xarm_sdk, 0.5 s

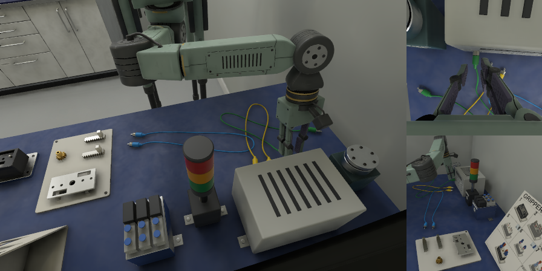R 760 235 940, 26 2 -97, 7 -100 0, 26. Base. Camera 1018 -46 1394, -62 12 -77, 24 97 -4
arm.set_servo_cartesian([760.1, 234.5, 940.1, -179.8, -15.1, 3.8])
arm.set_gripper_position(188)
base.move(0.0, 0.0, 0.0)

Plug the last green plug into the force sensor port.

arm.set_servo_cartesian([687.6, 292.3, 970.7, -179.7, -14.8, 32.0])
